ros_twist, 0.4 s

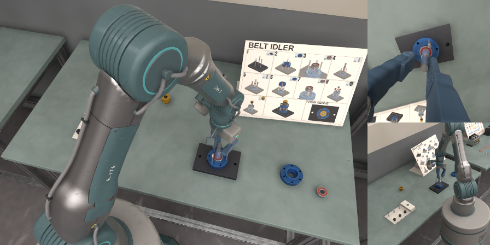R 441 -231 122, 1 1 -100, 50 87 1, 26. Base. Camera -24 -268 938, 53 17 -83, 27 -96 -3

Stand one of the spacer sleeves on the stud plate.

twist: {linear: {x: 0.007, y: 0.058, z: 0.084}, angular: {x: 0.01, y: 0.00, z: 0.11}}
gripper: {position: 0.026}
cmd_vel: {linear: {x: 0.000, y: 0.000}, angular: {z: 0.000}}
